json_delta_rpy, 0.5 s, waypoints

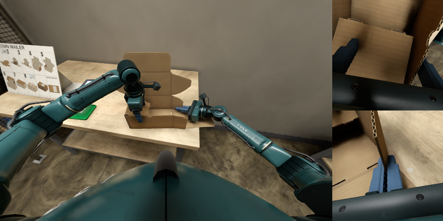R 540 -68 27, 41 87 -25, 91 -42 4, 2. L 462 114 86, 10 -2 -99, -99 -1 -10, 90. Base. Head 0 47. Camera 108 0 469, 68 0 -73, 0 -100 0

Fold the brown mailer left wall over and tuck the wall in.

{"right": {"position": {"x": -1.4, "y": 2.1, "z": -6.0}, "rotation": {"roll": 0.6, "pitch": -0.8, "yaw": 0.2}, "grip": 0.00}, "left": {"position": {"x": 0.8, "y": 42.3, "z": -40.8}, "rotation": {"roll": 5.2, "pitch": 5.6, "yaw": 0.3}}, "head": {"pan": 0.0, "tilt": -0.2}}
